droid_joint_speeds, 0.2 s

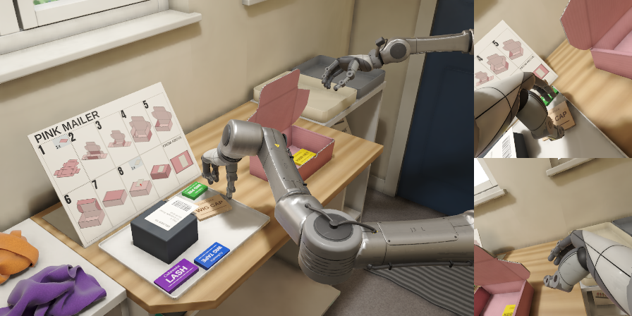R joints 91 85 -92 91 -64 22 -127, 722 -284 986, 27 74 -62, 94 -34 0, 32, tips 15 26 134, 25 75 135, 6 74 136, -11 75 131. L joints 74 61 -61 92 74 -61 28, 777 267 873, 1 -1 -100, -93 36 -1, 65, tips 12 -10 134, 26 -92 135, 7 -91 135, -11 -44 71. Torso joints 517. Base. Camera 169 1100 1591, 48 -71 -52, -83 -56 0

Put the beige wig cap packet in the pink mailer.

[0.00, 0.00, 0.00, 0.00, 0.00, 0.00, 0.00, 0.69, 0.000, 0.000, 0.000, 0.000, 0.000, 0.000, 0.000, 0.000, 0.000, 0.000, 0.000, 0.000, -0.08, -0.07, 0.04, -0.39, 0.23, 0.19, -0.59, 0.37, 0.000, 0.000, 0.000, 0.000, 0.000, 0.000, 0.000, 0.000, 0.000, 0.000, 0.000, 0.000, 0.000, 0.000, 0.000, 0.00]
